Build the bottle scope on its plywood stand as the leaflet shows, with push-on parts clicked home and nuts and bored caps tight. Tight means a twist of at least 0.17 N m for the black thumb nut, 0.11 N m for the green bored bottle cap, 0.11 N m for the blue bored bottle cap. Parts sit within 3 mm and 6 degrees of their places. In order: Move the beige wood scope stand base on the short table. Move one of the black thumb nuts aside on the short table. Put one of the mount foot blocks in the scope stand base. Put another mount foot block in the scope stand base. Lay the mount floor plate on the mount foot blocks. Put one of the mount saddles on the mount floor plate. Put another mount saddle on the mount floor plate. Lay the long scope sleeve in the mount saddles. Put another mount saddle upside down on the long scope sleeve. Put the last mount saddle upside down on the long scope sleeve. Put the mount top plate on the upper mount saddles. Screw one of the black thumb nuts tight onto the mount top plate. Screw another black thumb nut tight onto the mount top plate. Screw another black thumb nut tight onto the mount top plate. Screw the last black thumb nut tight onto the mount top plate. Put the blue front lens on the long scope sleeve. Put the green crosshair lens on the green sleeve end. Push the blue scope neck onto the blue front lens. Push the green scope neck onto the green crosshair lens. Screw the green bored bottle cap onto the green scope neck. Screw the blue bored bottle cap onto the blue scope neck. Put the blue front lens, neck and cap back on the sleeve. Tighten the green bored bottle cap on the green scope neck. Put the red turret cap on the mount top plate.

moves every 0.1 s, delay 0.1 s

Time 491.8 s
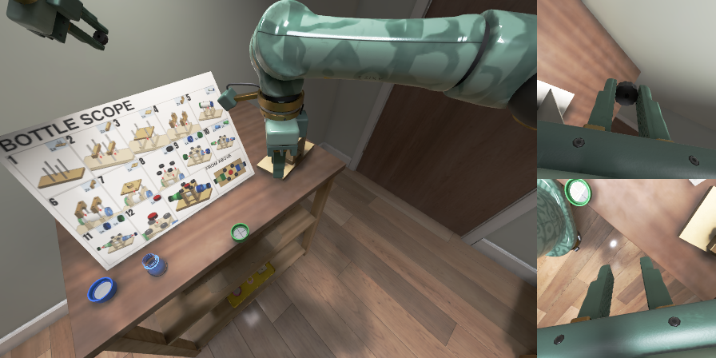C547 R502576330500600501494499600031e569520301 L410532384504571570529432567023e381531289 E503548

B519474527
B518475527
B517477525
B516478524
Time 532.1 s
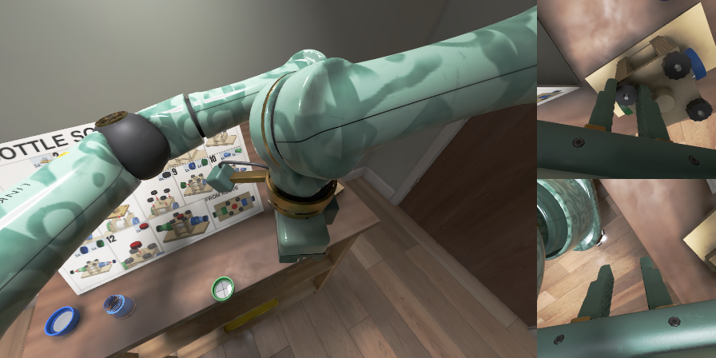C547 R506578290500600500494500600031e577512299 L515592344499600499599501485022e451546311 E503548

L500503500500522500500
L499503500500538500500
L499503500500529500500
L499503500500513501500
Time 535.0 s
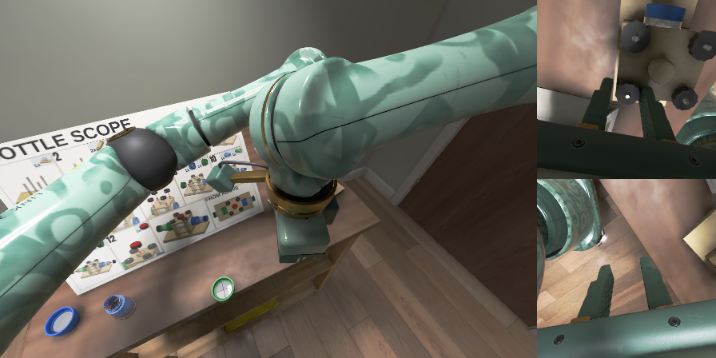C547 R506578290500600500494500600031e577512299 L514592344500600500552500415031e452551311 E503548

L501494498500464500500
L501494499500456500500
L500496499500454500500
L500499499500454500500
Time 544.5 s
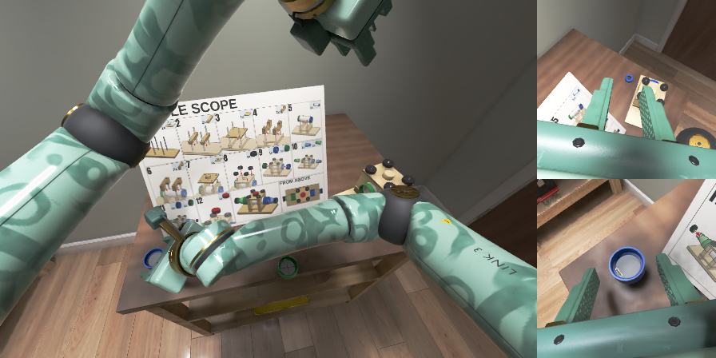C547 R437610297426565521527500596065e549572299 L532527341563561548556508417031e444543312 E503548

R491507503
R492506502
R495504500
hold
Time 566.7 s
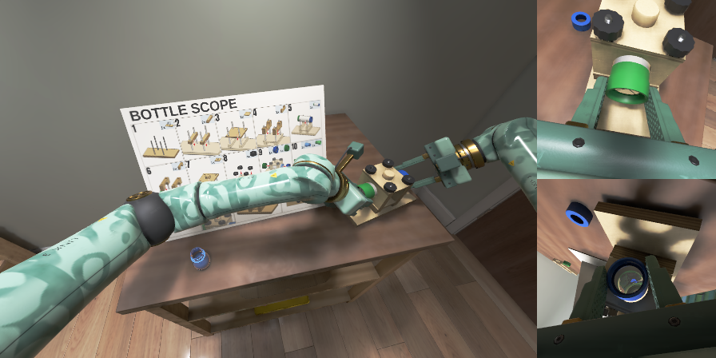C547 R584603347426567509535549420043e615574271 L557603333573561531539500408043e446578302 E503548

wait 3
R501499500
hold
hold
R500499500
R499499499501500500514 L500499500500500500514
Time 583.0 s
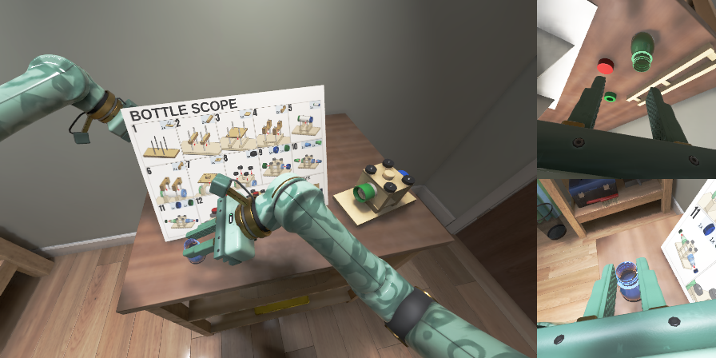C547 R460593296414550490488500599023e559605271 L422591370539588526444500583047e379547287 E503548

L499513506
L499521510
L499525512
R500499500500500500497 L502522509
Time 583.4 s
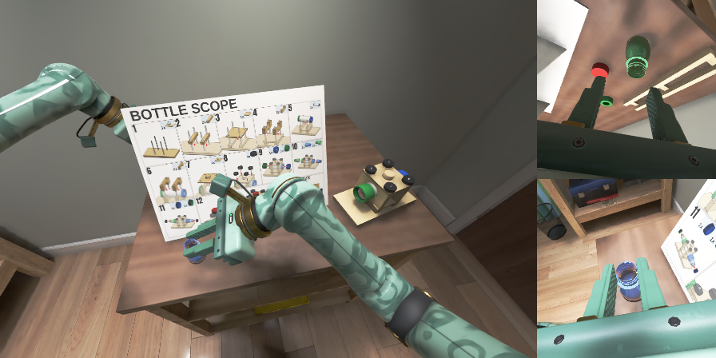C547 R460593296414550490488500599023e559605271 L422598374539588526444500583047e383551290 E503548

R500499500500500500497 L503516506
R500499499500500500497 L504511504
R500500499500500500497 L504509502
R500500499500500500497 L503505501
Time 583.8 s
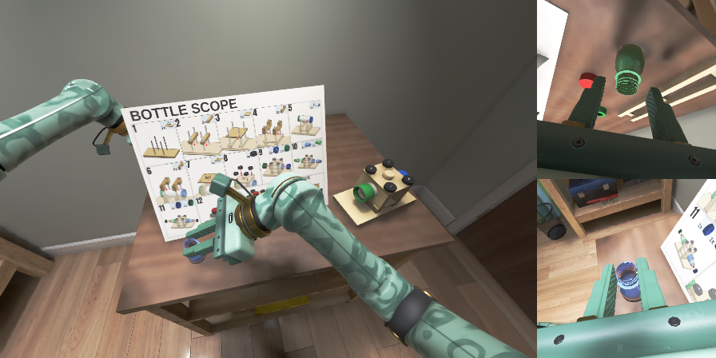C547 R460593296414550490488500599023e559605271 L424605376539588526444500583047e385554292 E503548

hold
hold
R500499500500500500497 L500500499500500500497
R500499500500500500497 L500500499500500500497
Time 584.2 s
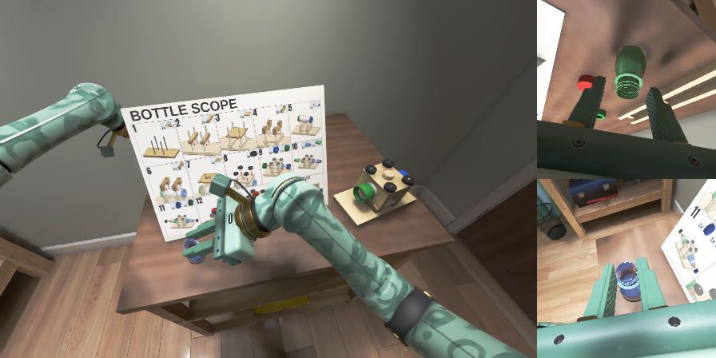C547 R460593296414550490488500599023e559605271 L424606377539588526444500583047e386554292 E503548

R500500500500500500497 L500499500500500500497
R500500499500500500497
L500499499500500500497
hold
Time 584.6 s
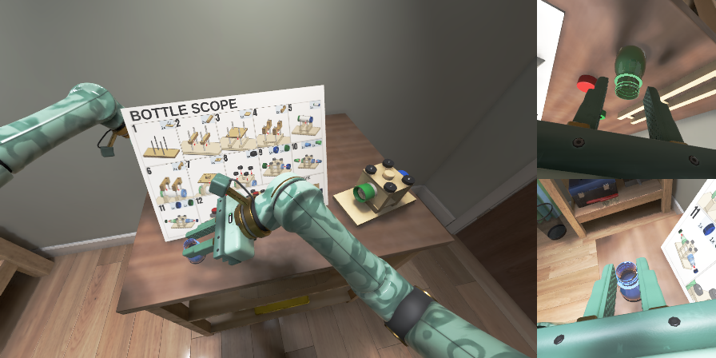C547 R460593296414550490488500599023e559605271 L424606376539588526444500583038e386554292 E503548

R501499500500500500497 L500500499500500500497
R501499500500500500497
R500499499500500500497 L500499500500500500497
hold
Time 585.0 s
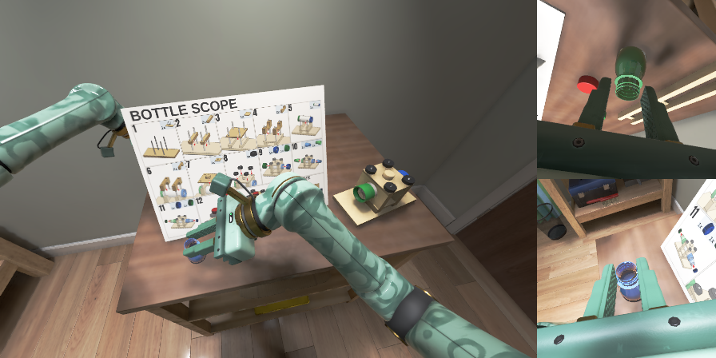C547 R460593296414550490488500599023e559605271 L424607376539588526444500583032e386554292 E503548

L500499500500500500497
R500500500
L501499499500500500497
hold
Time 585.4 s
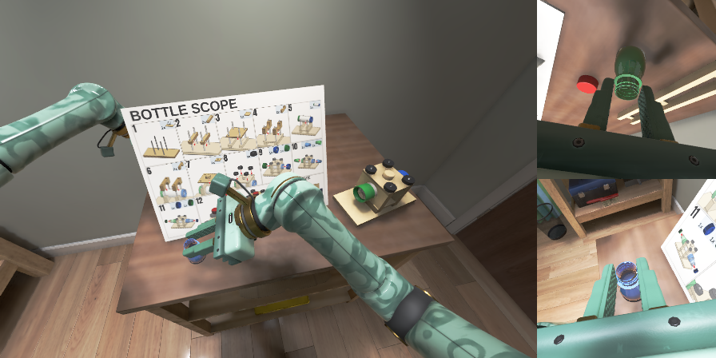C547 R460593296414550490488500599023e559605271 L424606376539588526444500583026e386554292 E503548

L500499499501500500497
hold
R500499499500500500497 L500500500500500500497
R500499499500500500497
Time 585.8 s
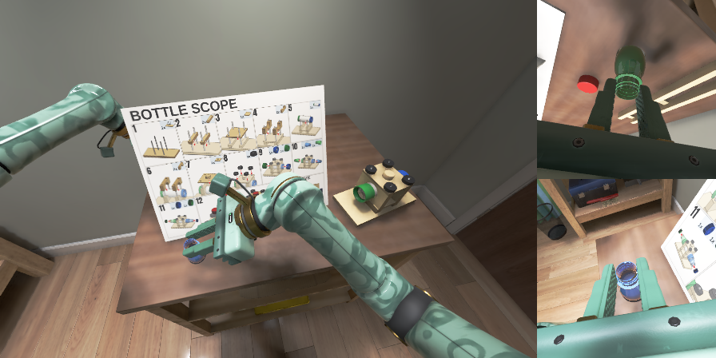C547 R460593296414550490488500599023e559605271 L424606376539588526444500583024e385554291 E503548

R500500500500500500497 L500499500500500500497
R500500500 L500494499500500500497
L500488499500500500497e498491500
L500481499500500500497
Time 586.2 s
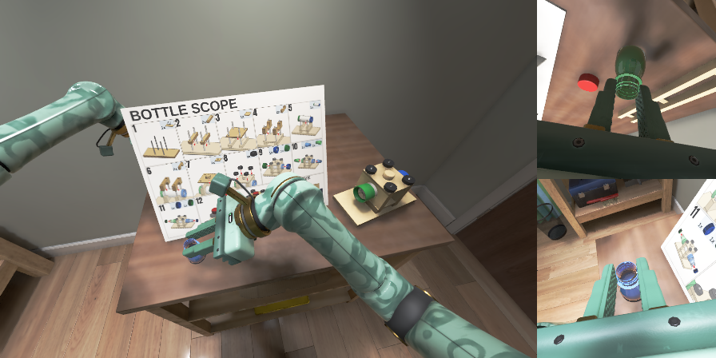C547 R460593296414550490488501599023e559605271 L424605376539588526444500583023e386554292 E503548

L500476500500500500497
L500479500500500500497
L500485500500500500497
R500499499501500500497 L500492499500500500497
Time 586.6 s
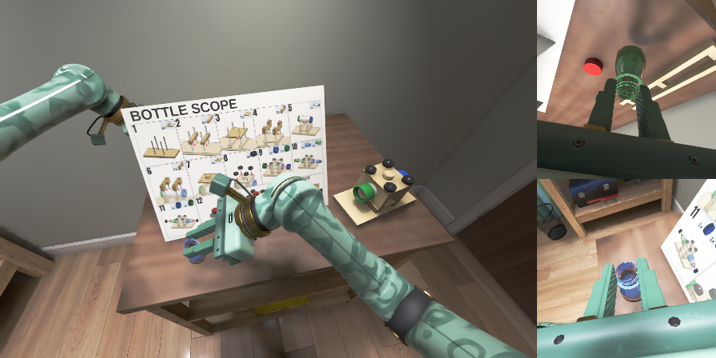C547 R460593297414550490488501599023e559605271 L424596377539588526444500583023e385549292 E503548

R500499499501500500497 L501497499500500500497
R500500499500500500500 L501499500500500500497
L500499500500500500497
R501499500500500500497 L500499499500500500497
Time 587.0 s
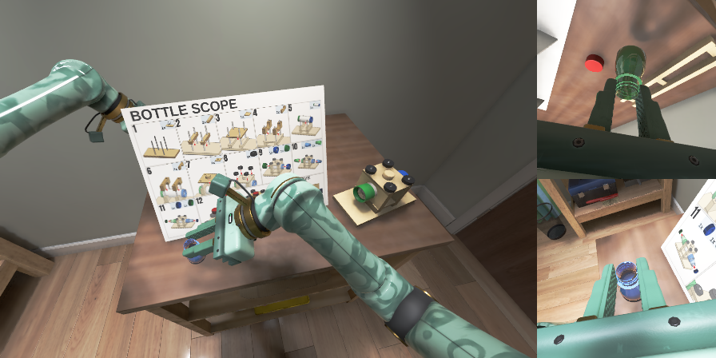C547 R460593296414550490488500599023e559605271 L424595377539588526444500583023e385548292 E503548

R501499500500500500497 L500499499500500500497
R500499500500500500497 L500500500500500500497
L500500500500500500497
L500499499500500500497
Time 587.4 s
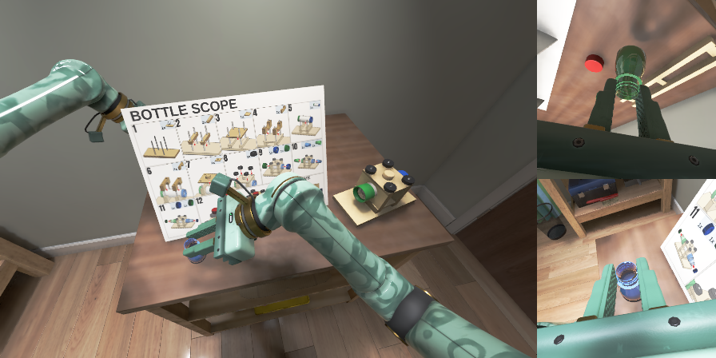C547 R460593297414550490488500599023e560605271 L424595377539588526444500583023e385548292 E503548

R500500499 L500499499500500500497
L501499499500500500497e499493500
L501499500500500500497e499487501
L500499500501500500497e498486500
L500499499500500500497e499486500
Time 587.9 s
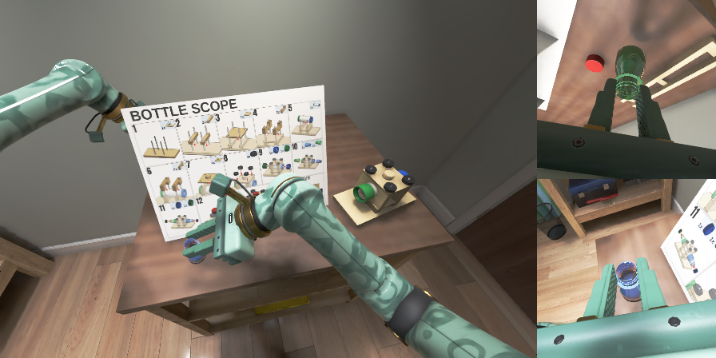C547 R460593296414550490488500599023e559605271 L424595377539588526444500583023e385545292 E503548

L500499499500500500497e500486500
Le500491500
L500499499500500500497
L500499499500500500497
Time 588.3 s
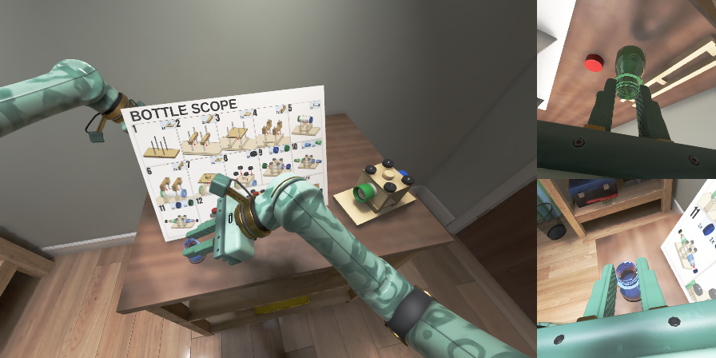C547 R460593297414550490488500599023e559605271 L424595377539588526444500583023e384540292 E503548

R500499499500500500497 L500499500500500500497
R500499499500500500497 L500499500500500500497
R500499500500500500497 L500499499500500500497
L500499499500500500497
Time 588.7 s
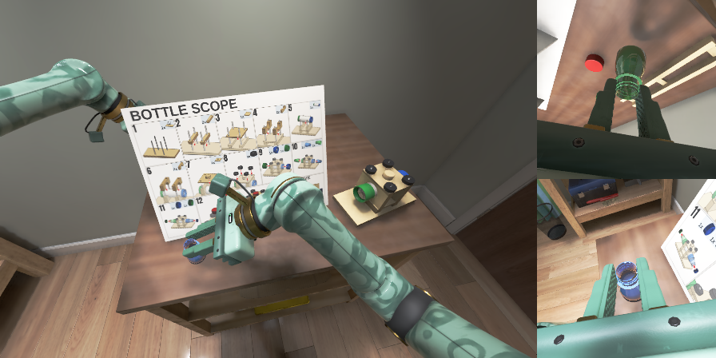C547 R460593296414550490488500599023e559605271 L424595377539588526444500583023e384540292 E503548

hold
L500500500500500500497
L500500500500500500497
hold
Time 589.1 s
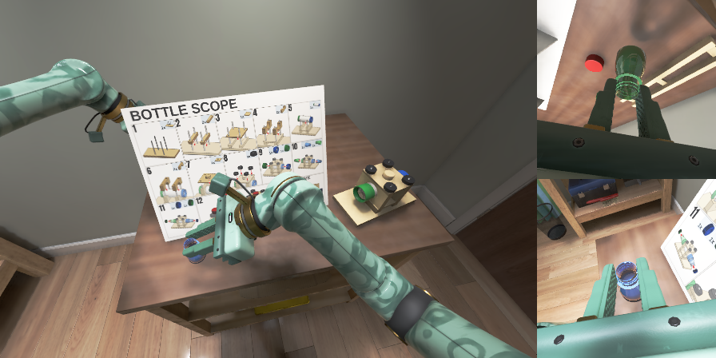C547 R460593297414550490488500599023e559605271 L424595377539588526444500583023e384540292 E503548

R502497499 L500496499501501500500
R504490500499501500497 L501488500502503500497
R509479503497503499497 L501476502503505501497
R518467507493505498497e511483522 L501461503505508502500
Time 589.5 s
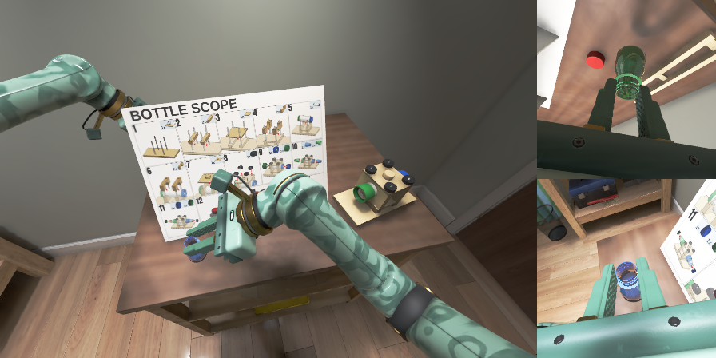C547 R461590297414550490490502599023e560604272 L424592377540588527447499585023e384540292 E503548

R530465512489508498497e520480522 L502449504506511502497
R543476517483513497500e535483514 L502442504507512502500
R553489521478517497497e546486504 L503441504508512502497
R557496522477519497497e550487497 L503440505508513502497
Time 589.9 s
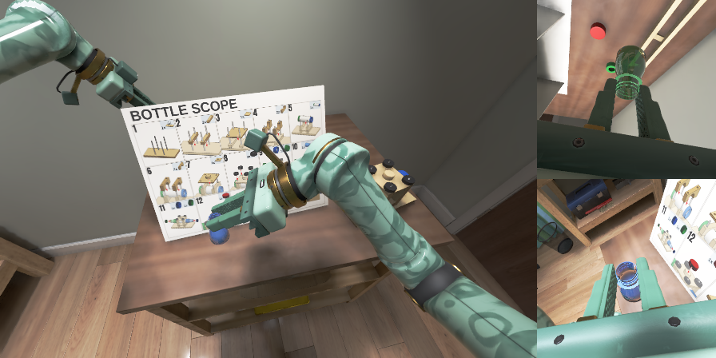C547 R476578303415552494506522597023e570597281 L425570379542586529461488591023e386532293 E503548

R558499523477519496497e550485493 L504440505508513502497
R559501523476519496497e548483491 L508441504508513502497
R559501523476519496497e546480489 L514445501509515502500
R559501523477519496497e543478488 L526455498512517503500
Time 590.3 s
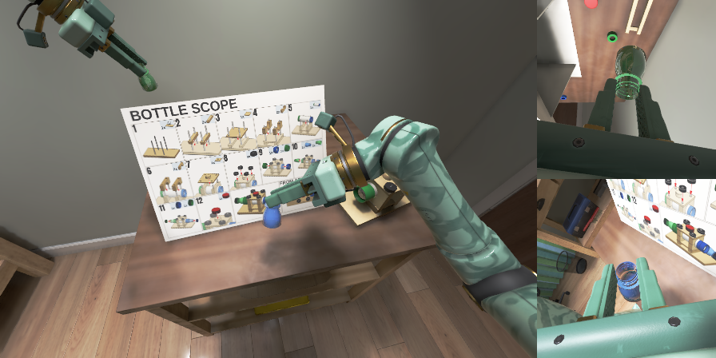C547 R501578313417556499534552578023e591590278 L427544381545584530481476595023e392522296 E503548

R559500524477519496500e540476487 L537464494514519503500
R559500523477519496500e535475487 L547474490514520503500
R559501523477520496497 L554479489514521503500
R559500523478521498497 L557482488515521504500
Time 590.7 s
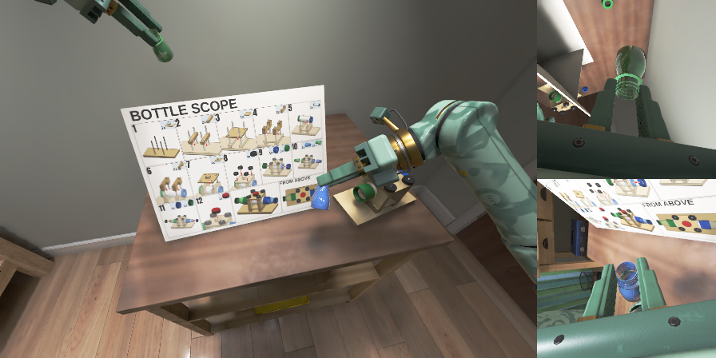C547 R530579325421562503558572537023e612577271 L448528378551579533514454588023e398516298 E503548

R558500523479522499497 L557483486515521504500
R558500523480522499500 L556484485515521503500e513495505
R558500523480522499497 L554488483515521503500
R558500523480522500500e511483497 L548493481516520504500
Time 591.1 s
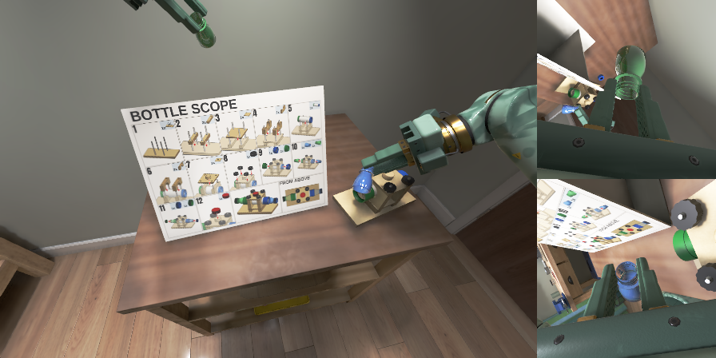C547 R556579336424564509564577492023e621568266 L473522372558575533543438566023e404515301 E503548

R558501523481522499497e507485501 L542499481517519504500
R558501523480522499497 L537502480518519504500
R557501522480522499497 L534503477518519504500
R556504522480522499497 L532507475518518504500
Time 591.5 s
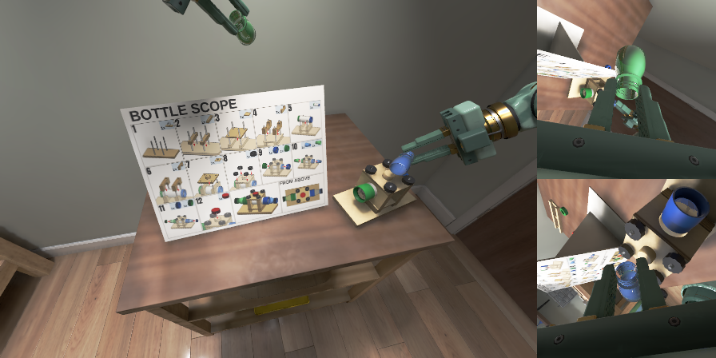C547 R582579346428568513554567449023e622560268 L490523363563570535562428532023e406518303 E503548

R552513521481521499497 L532508476519518504500
R541529517486517499497 L532508476519518504500e503509504
R531542512491512499500 L532510475518518505500
R520547508494508499500 L530513476518518505500
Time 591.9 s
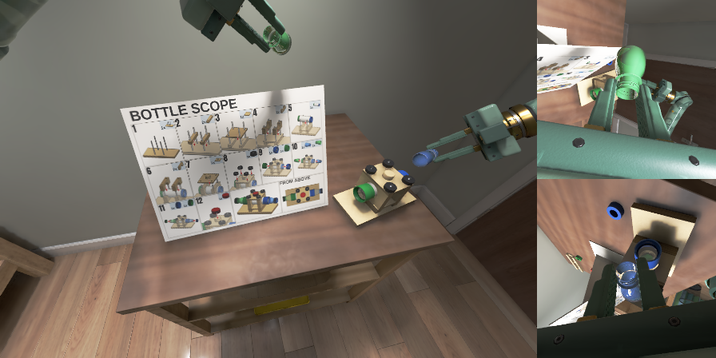C547 R601590353431571515537553424023e618557275 L504527352568564537570429492023e407523305 E503548

R508542504496505499500 L528519478518517504500
R496527499 L526527479518515504500
R491513496 L524535480517514504500
R494504497 L521542482516512504500
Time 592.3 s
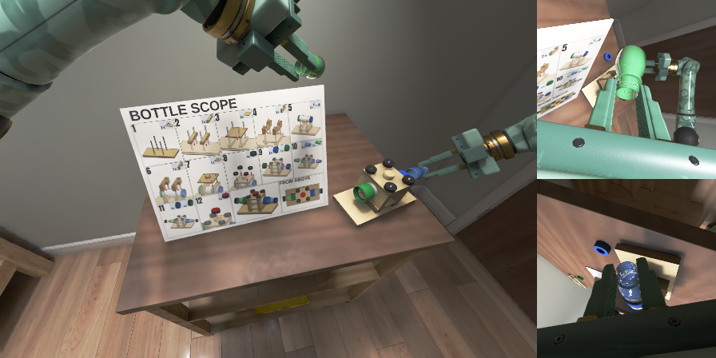C547 R602602353432572516534550420023e616561276 L515536344572559536569439461023e409529307 E503548

R497501499 L518547485516511503500
L516550486516511503500
L515550486515510504500
L516549486515510504500
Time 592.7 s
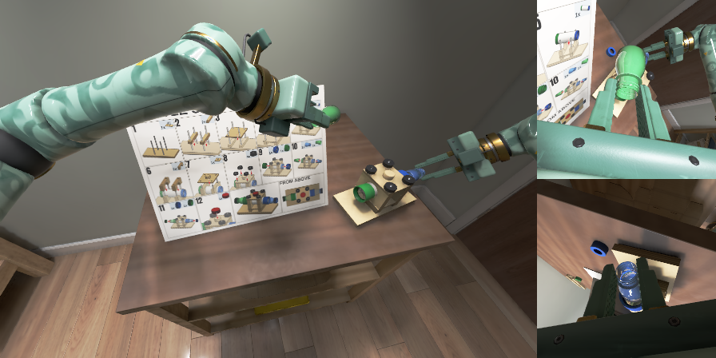C547 R601603353432572516534550420023e617563275 L523560336575554538563458434023e412548308 E503548

R500499499 L516549486516511503500
L515549487516510503500
L515549487516510504500
L516549486516510504500
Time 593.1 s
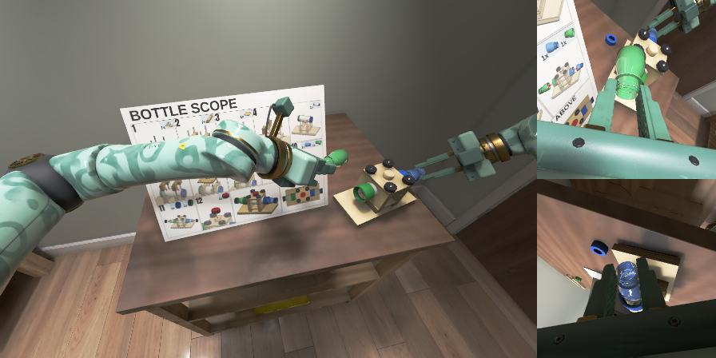C547 R601603353432572516534550420023e617563275 L531582330579549537552480417023e416564306 E503548

L515547487515510503500
L514540488512509502500
L513532492509506502500
L512520498505503501500
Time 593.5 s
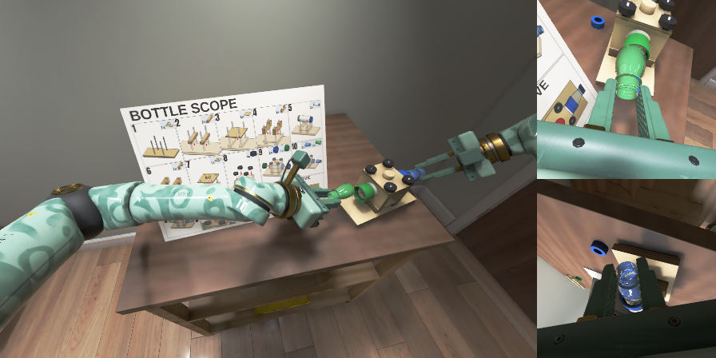C547 R601603353432572516534550420023e617563275 L536599326582545536542496409023e419574303 E503548

L509510502502501501500
L504504501
L501500500
hold
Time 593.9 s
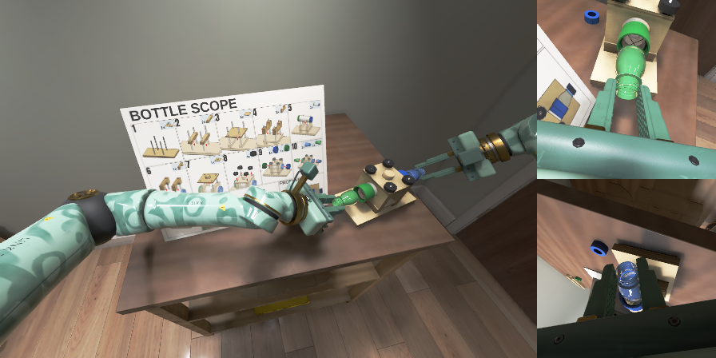C547 R601603353432572516534550420023e617563275 L540603326582545536540500408023e422577302 E503548

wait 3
L499499500
hold
hold
R497498499501501498500 L503499501
R493497498501501497500 L507498502
